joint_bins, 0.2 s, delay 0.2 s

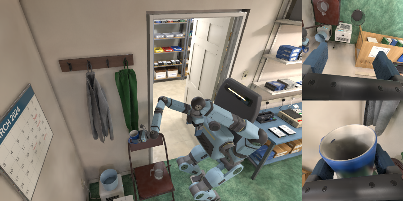R joints 115 14 -115 87 43 -83 -80, 766 -102 1107, 87 -39 -30, -39 -92 7, 78. L joints 169 23 -140 68 -27 115 -153, 463 285 1483, 0 0 -100, 0 100 0, 94. Torso joints 172. Camera 896 908 2139, -22 -81 -54, -96 26 0

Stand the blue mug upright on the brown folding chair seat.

115 120 126 134 117 128 144 184 128 128 128 128 128 128 128 255 128
